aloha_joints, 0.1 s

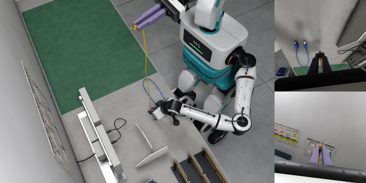R joints 158 -8 -94 44 -101 80 47, 513 34 735, 99 -5 -13, -3 -99 13, 12. L joints 79 43 -80 103 95 -61 -28, 491 46 75, 12 -56 -82, 99 12 7, 14. Torso joints 305. Base. Camera 933 684 1522, -27 -46 -85, -79 60 -8
[1.372, 0.747, -1.389, 1.793, 1.651, -1.066, -0.493, 0.11, 2.750, -0.138, -1.648, 0.776, -1.755, 1.396, 0.822, 0.09, 0.305, 0.000, 0.000, 0.000]

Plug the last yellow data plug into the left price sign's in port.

[1.388, 0.746, -1.384, 1.781, 1.661, -1.094, -0.531, 0.00, 2.742, -0.074, -1.645, 0.849, -1.754, 1.389, 0.847, 0.00, 0.306, 0.000, 0.000, 0.000]
